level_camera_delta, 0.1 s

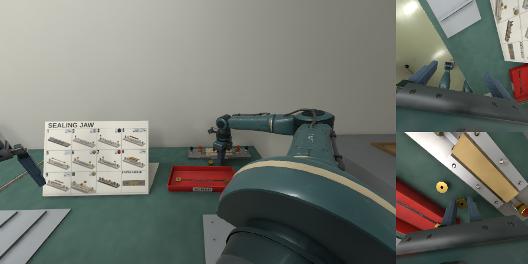R 121 447 546, 0 100 -1, 60 0 80, 25. L -378 222 156, 0 100 0, 63 0 78, 110. Base. Head -51 28. Camera 1310, 0 47 88, 100 0 0

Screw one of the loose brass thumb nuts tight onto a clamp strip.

R500484507500450500494 B500500500
